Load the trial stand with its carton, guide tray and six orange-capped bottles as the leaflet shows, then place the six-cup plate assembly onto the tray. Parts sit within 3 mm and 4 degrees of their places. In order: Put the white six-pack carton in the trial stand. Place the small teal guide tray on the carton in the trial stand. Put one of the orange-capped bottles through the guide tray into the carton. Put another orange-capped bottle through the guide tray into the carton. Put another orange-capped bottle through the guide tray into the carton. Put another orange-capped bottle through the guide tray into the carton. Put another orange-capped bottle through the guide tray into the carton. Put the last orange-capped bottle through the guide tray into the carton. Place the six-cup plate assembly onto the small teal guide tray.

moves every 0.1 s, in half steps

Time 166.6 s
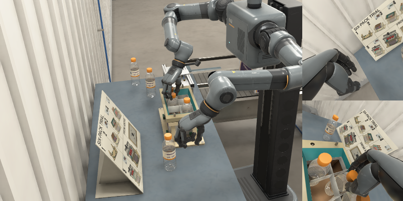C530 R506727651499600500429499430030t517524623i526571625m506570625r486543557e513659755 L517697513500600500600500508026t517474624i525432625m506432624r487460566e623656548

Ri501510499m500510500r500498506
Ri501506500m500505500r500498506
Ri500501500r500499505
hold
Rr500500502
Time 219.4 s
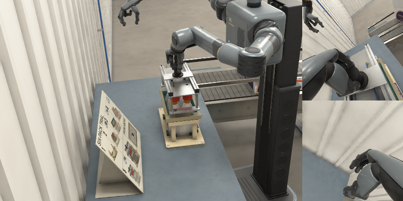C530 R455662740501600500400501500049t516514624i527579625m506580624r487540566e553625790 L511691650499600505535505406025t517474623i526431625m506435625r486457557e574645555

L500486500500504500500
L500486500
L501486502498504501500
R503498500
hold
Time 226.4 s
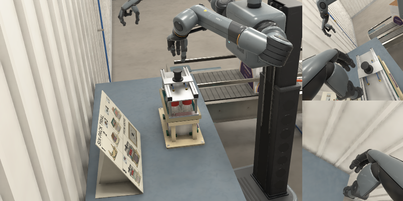C530 R455662740501600500400501500049t516514624i527579625m506580624r487540566e552626790 L514666625499600505534505406056t517489623i527417625m506417625r487459566e592634550

hold
hold
hold
hold
hold
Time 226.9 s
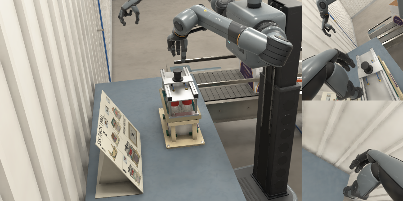C530 R455662740501600500400501500049t516514624i527579625m506580624r487540566e552626790 L514666625499600505534505406056t517489623i527417625m506417625r487459566e592634550

hold
hold
hold
hold
hold
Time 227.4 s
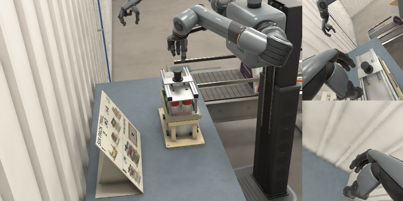C530 R455662740501600500400501500049t516514624i527579625m506580624r487540566e552626790 L514666625499600505534505406056t517489623i527417625m506417625r487459566e592634550

done
